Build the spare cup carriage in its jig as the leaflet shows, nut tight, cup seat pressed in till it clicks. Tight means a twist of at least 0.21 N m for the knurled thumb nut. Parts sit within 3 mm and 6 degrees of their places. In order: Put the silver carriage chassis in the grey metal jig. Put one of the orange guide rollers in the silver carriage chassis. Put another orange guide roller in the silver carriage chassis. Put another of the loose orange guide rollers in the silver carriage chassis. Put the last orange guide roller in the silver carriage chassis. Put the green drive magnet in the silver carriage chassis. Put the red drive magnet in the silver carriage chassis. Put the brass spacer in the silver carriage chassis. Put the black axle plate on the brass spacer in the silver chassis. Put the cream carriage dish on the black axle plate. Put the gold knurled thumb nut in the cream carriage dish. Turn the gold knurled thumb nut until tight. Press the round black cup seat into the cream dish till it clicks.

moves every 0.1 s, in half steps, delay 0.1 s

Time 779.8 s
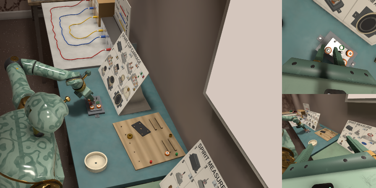C540 R492759419540522589591476466110e494816370 L461829623535587536571500430028e370771603

L506420495
L525428478500502500510
L552458453500506500500
L571484437500508500500
L577500432500508500500
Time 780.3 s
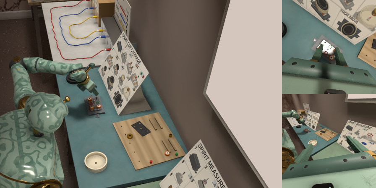C540 R492759419540522589591476466110e494816370 L471815614536587534568500427038e381774608

L579506431500506500500
L577508432499506498500
L577508430499508498500e601524509
L577506430500508500500
L577506430500508500500
